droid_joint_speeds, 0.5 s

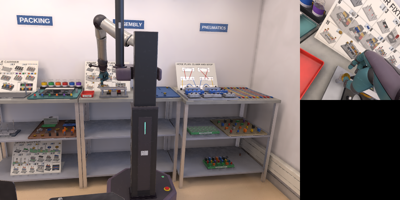R joints -66 60 -32 101 79 -2 -24, 502 297 95, 0 1 -100, 100 -2 0, 13, tips 17 31 122, 15 73 127, 7 44 74, -10 40 66, -22 39 60. Torso joints 837. Base. Camera -1489 186 472, 96 -15 -25, -15 -99 3

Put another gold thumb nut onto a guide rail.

[-0.08, 0.00, -0.11, 0.02, 0.04, 0.08, 0.00, 0.72, 0.018, 0.038, 0.004, 0.000, 0.003, 0.000, 0.000, 0.000, 0.000, 0.000, 0.000, 0.000, 0.000, 0.000, 0.000, 0.001, 0.000, 0.000, 0.000]
